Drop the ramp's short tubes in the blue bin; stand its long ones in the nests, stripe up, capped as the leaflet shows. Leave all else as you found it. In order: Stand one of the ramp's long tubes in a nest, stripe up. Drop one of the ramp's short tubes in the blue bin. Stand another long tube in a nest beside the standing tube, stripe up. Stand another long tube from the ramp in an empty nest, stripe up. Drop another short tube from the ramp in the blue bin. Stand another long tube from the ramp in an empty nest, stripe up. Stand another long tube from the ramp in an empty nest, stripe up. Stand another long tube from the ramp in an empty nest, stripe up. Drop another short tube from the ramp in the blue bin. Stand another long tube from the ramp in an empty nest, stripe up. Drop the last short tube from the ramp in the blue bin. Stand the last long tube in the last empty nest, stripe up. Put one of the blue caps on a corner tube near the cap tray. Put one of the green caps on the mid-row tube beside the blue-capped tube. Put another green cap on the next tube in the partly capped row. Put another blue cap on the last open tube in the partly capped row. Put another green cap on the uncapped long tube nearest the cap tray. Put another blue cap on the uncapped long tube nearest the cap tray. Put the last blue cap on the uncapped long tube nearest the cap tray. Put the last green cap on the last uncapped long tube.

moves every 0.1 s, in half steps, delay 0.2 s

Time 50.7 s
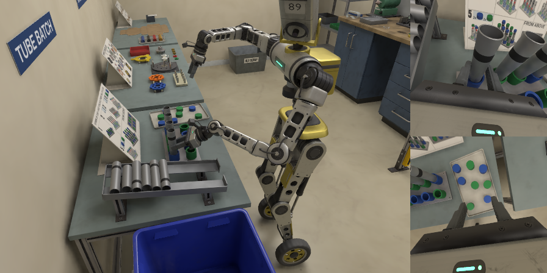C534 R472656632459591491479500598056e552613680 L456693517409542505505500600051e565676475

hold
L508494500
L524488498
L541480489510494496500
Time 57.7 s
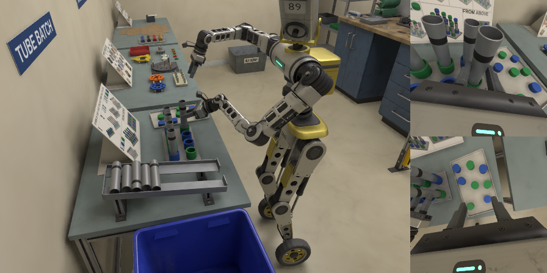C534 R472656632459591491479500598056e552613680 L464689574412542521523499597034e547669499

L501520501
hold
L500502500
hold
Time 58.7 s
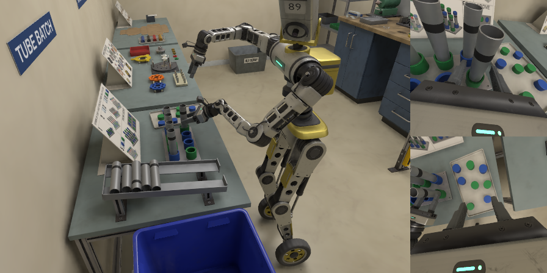C534 R472656632459591491479500598056e552613680 L464692574412542521523500597053e549670500

L525488494e502504480
L542484471491502497500e503502459
L555482434476504491500e506494433
L551486400459506485500e501480418
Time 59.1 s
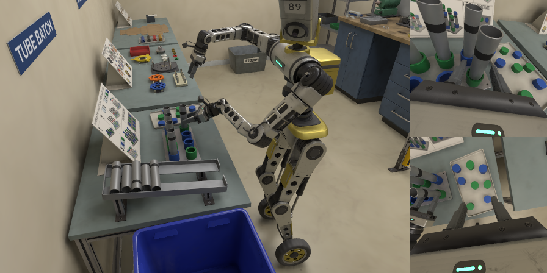C534 R472656632459591491479500598056e552613680 L470690571412543520523502597053e550671495

L533492376446506481500e490462413
L508494364439508477500e483448417
L490492360436508477500e481438424
L476488361437508479500
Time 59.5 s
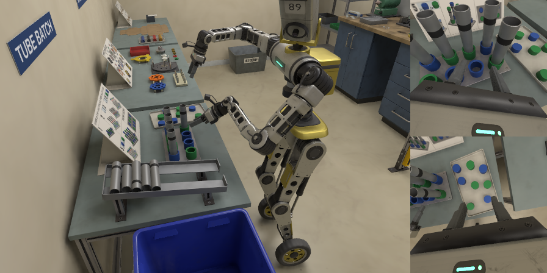C534 R472656632459591491479500598056e552613680 L477688546420559505531534589053e548664477

L463486362439508477500
L453486364439508477500
L449486368442508480500
L446486371444506480500
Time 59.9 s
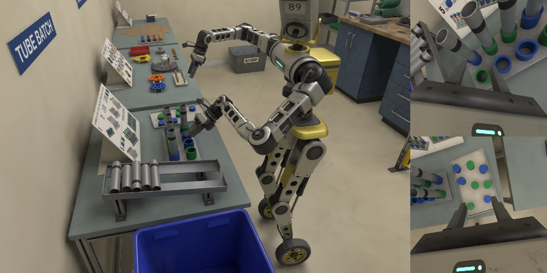C534 R472656632459591491479500598056e552613680 L470685515430568479544564563053e545650465

L446486371444506480500e485448483
L449488374447506483500
L453492378453506486500
L462498400464506488500
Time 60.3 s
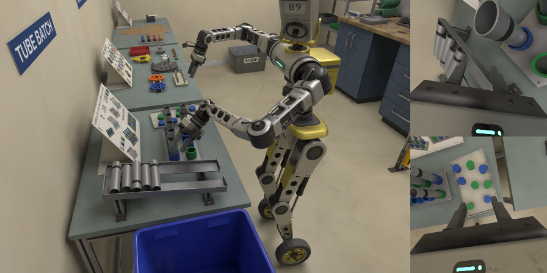C534 R472656632459591491479500598056e552613680 L459682490437565457556576534053e542639460

L476504433480504492500
L489506462491502497500
L497504486497500500500
hold
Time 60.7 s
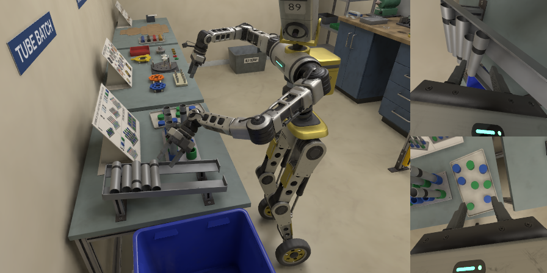C534 R472656632459591491479500598056e552613680 L452682471441559445563576515053e542637459

L500500503
hold
L491506492
L477518478499500501500
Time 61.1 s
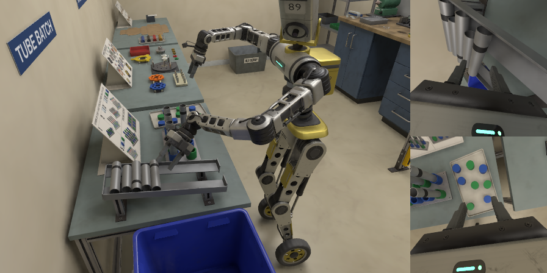C534 R472656632459591491479500598056e552613680 L452683470441559445563576514053e542637459

L467526471
L467528471
L477522478
L487514488
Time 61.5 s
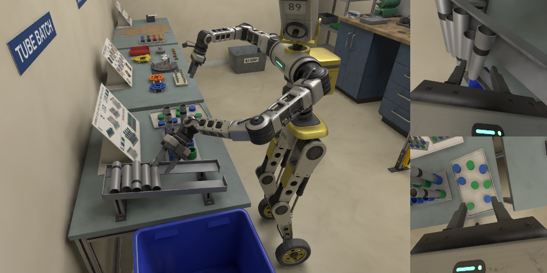C534 R472656632459591491479500598056e552613680 L447687465441558444563577514053e541639462

L494506494500500500460
L499502499500500500460
L500502500500500500466
L500502500
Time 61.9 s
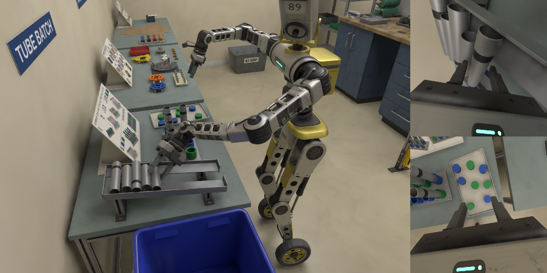C534 R472656632459591491479500598056e552613680 L444689462441558444563577514035e540640464

L503492500
L507476501
L519458515507498504500
L536450543521494509500e519480466
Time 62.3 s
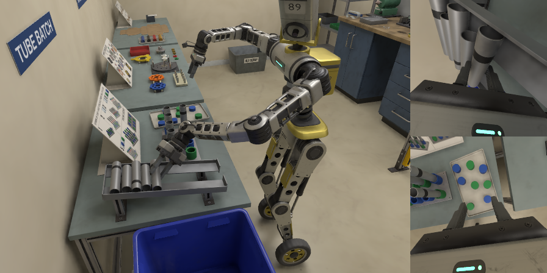C534 R472656632459591491479500598056e552613680 L446686463441559445562577514035e541639462

L551452571539490518500e525488463
L560460596551488524500e528504468
L562470612559486526500
L558472619561486525500
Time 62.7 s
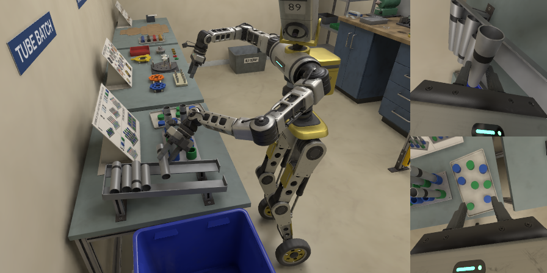C534 R472656632459591491479500598056e552613680 L456677477436564457551577538035e546637455

L554478623560486527500
L550482625560486527500
L540488629560486527500
L528496632559486526500e491552553
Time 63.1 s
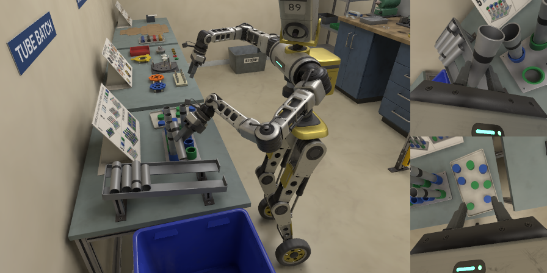C534 R472656632459591491479500598056e552613680 L468672504426564480531559575035e549645456

L516506634554488524500e489556567
L503516633551488524500e492562581
L493524626549488522500e498560586
L488526616543490519500e501550586
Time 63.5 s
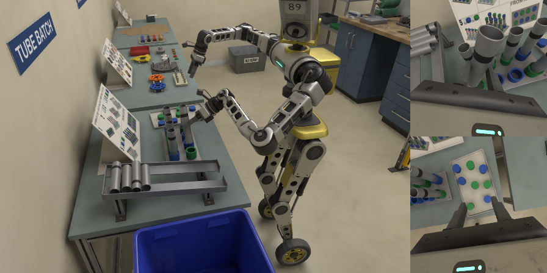C534 R472656632459591491479500598056e552613680 L471674537415552498512522597035e547658471

L487524595533494515500e503538572
L487520565523496511500e504524551
L492512537513498507500
L497506514
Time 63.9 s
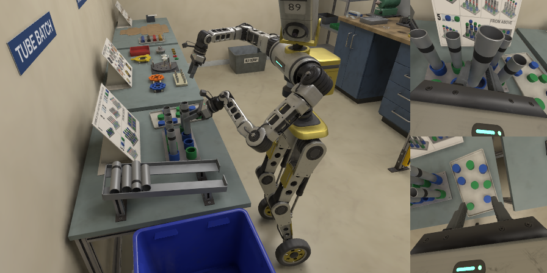C534 R472656632459591491479500598056e552613680 L468679556410543505505500600035e547667487

hold
hold
hold
hold
L497504497
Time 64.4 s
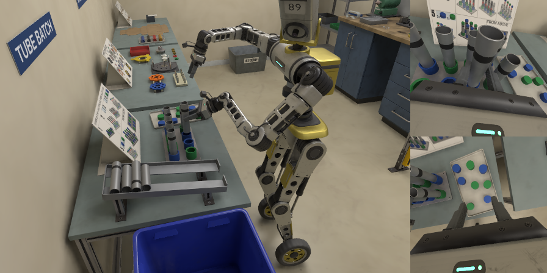C534 R472656632459591491479500598056e552613680 L468679556410542505505500600035e547667489

L494508497
L496514499
L500520500
L501526501
L500530500
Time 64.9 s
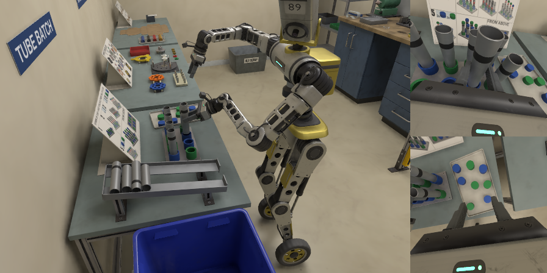C534 R472656632459591491479500598056e552613680 L467682556410542505505500600035e548668489

L500534500
L500534500
L501528499
L501520499
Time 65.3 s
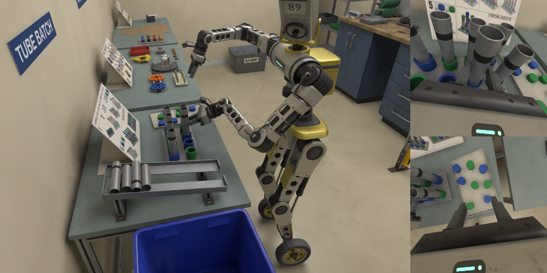C534 R472656632459591491479500598056e552613680 L467689556409542505505500600035e550670489

L500510500
hold
hold
L500500500500500500518
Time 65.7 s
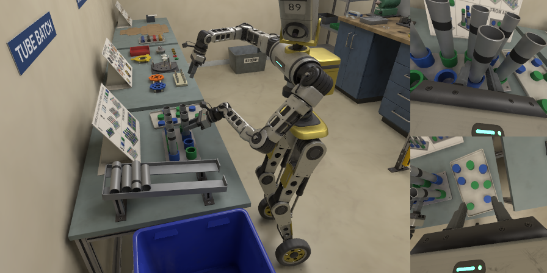C534 R472656632459591491479500598056e552613680 L467692556409542505505500600035e551671490

hold
hold
hold
L510496498
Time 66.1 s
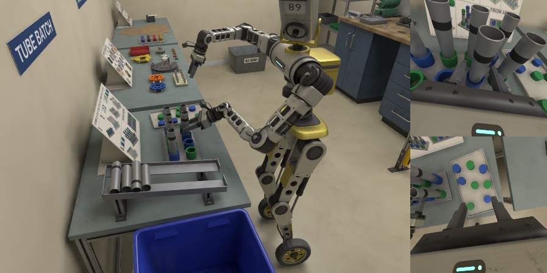C534 R472656632459591491479500598056e552613680 L467692556409542505505500600053e551671490

L525488497e504500487
L545484479503498500500e516504469
L563480452511492500500e538512445
L550482418526484502500e551512430
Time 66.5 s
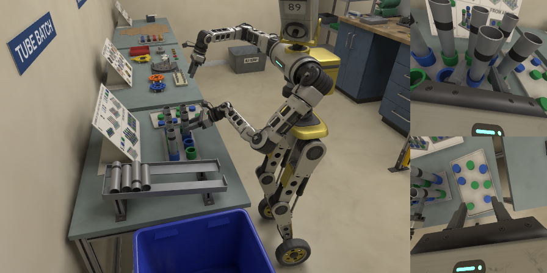C534 R472656632459591491479500598056e552613680 L473690554409542505505499600053e553671486

L510482388541474503500e555506422
L479482372552466503500e551498430
L463482371557462502500e544492440
L456482372558462503500e536490451
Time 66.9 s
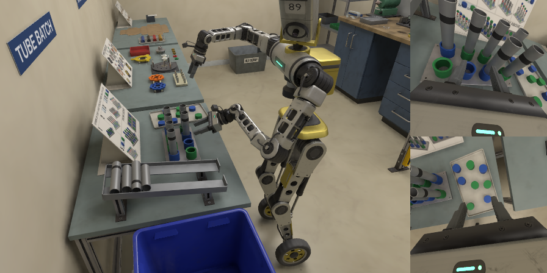C534 R472656632459591491479500598056e552613680 L478686535408540501491476597053e564673470

L452482374558462503500
L450484375557464502500
L449484377557464502500e511488477
L445488378558462503500e501488484
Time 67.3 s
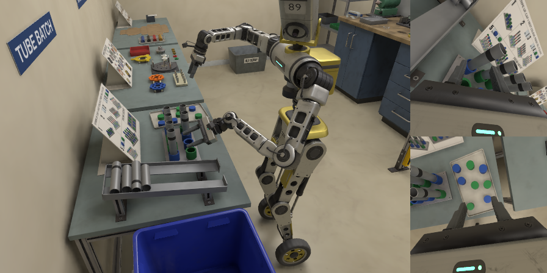C534 R472656632459591491479500598056e552613680 L468682507409540493467437570053e571671461

L442490378557462504500e493490493
L441498385555464503500e483490500
L440506392551466502500e470490508
L446512415541472500500e468492513
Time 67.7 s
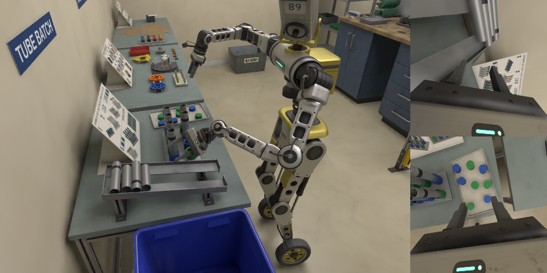C534 R472656632459591491479500598056e552613680 L456680480411543485454414524053e569668459

L462514447527482501500e473494513
L477510475513492501500
L491504492504498501500
L499502501
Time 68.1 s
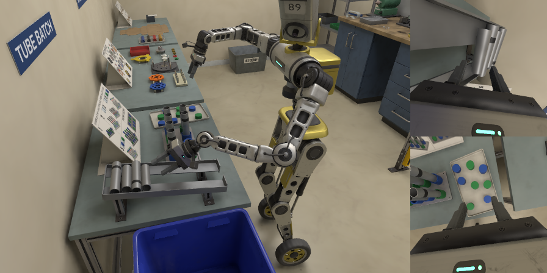C534 R472656632459591491479500598056e552613680 L446682463414547482454412491053e563666461

hold
hold
hold
L476512496
L455524493499498499500
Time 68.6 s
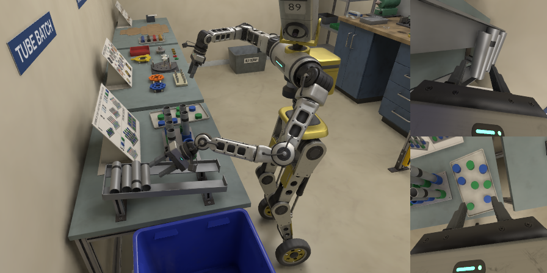C534 R472656632459591491479500598056e552613680 L445683463413547482454412490053e563666462

L450524491
L457520492500500500500
L472514492
L486508497500500500460
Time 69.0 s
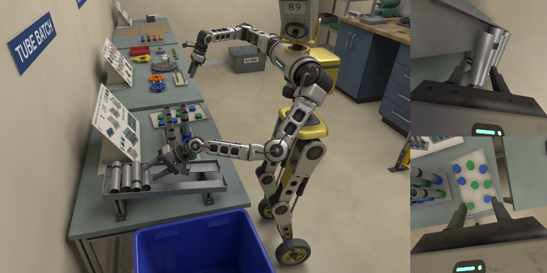C534 R472656632459591491479500598056e552613680 L435688461414547481454412490053e554664467

L496502499500500500460
L499500499500500500460
L499502499500500500490
L500498500500500500490
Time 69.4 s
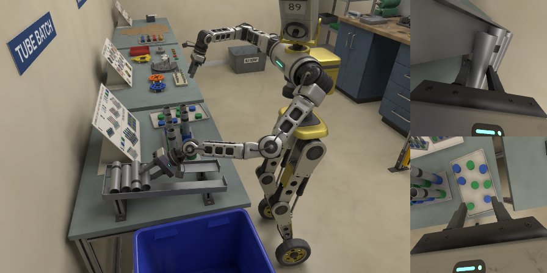C534 R472656632459591491479500598056e552613680 L433689460414547482454412490035e553663468

L504484501500500500490
L511468497
L528458477500500497500e525490460
L546456449e538484440
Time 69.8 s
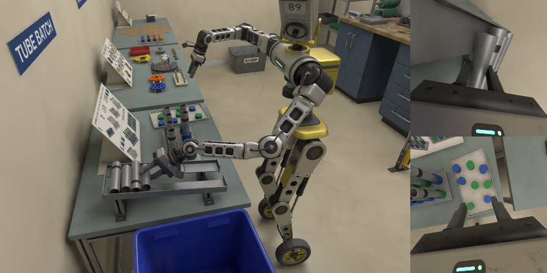C534 R472656632459591491479500598056e552613680 L434686461414547482454412490035e554663467

L560472422503500494500
L569492402503500491500
L571508394503502489500
L571520394503502486500
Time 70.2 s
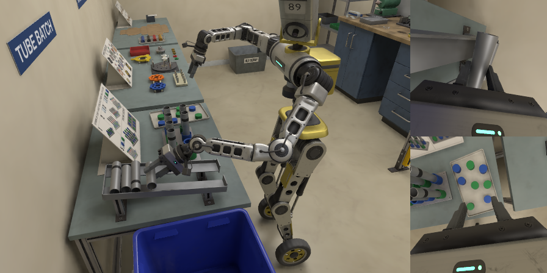C534 R472656632459591491479500598056e552613680 L447679445416551482450414489035e565659453

L568528394503500486500e551466449
L568536397503498486500e546466458
L568538397503500489500
L567538398503500491500
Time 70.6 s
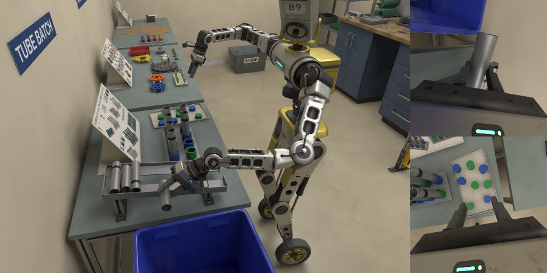C534 R472656632459591491479500598056e552613680 L460684424421559483442419488035e577652442

L564536404501500493500
L557532414
L542522435
L527516460
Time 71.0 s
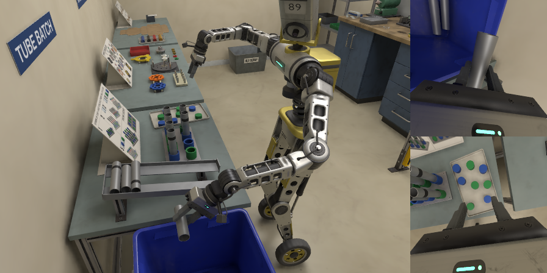C534 R472656632459591491479500598056e552613680 L477693400425564484437423487035e583649438

L512508481499498499500
hold
hold
hold
